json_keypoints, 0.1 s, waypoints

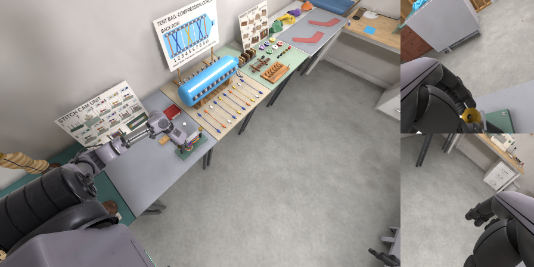R 455 -425 329, 0 0 -100, 100 0 0, 96, tips 15 -12 123, 26 105 124, 5 106 125, -16 106 122, -40 102 103. L 361 365 131, 0 0 -100, -32 95 0, 18, tips 15 -28 124, 22 -61 125, 5 -62 125, -12 -43 56, -28 -41 51. Base. Head 45 62. Camera 205 46 916, 33 33 -88, 71 -71 0
{"right": {"points": [454.8, -424.8, 448.5, 396.8, -424.8, 328.5, 512.8, -424.8, 328.5], "thumb": [15.0, -12.0, 123.1], "index": [25.9, 105.4, 124.4], "middle": [5.0, 106.2, 125.3], "ring": [-16.1, 106.2, 121.7], "little": [-39.7, 102.0, 103.2]}, "left": {"points": [360.8, 364.9, 250.9, 354.6, 383.3, 130.9, 366.8, 346.8, 130.8], "thumb": [15.2, -28.1, 124.2], "index": [21.7, -61.3, 125.1], "middle": [5.0, -61.7, 125.1], "ring": [-11.8, -43.1, 55.7], "little": [-27.8, -40.6, 51.0]}, "base": [0.0, 0.0, 0.000], "head": [0.786, 1.083]}

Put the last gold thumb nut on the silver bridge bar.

{"right": {"points": [454.6, -424.9, 448.0, 396.5, -424.9, 328.0, 512.5, -424.9, 328.0]}, "left": {"points": [362.0, 365.1, 250.0, 360.2, 378.2, 130.1, 362.3, 354.0, 129.9], "thumb": [16.1, -41.4, 120.5], "index": [20.8, -54.6, 123.0], "middle": [5.0, -56.8, 122.8], "ring": [-11.6, -42.2, 55.6], "little": [-27.4, -39.8, 50.9]}, "base": [-0.1, 0.0, 0.001], "head": [0.788, 1.080]}
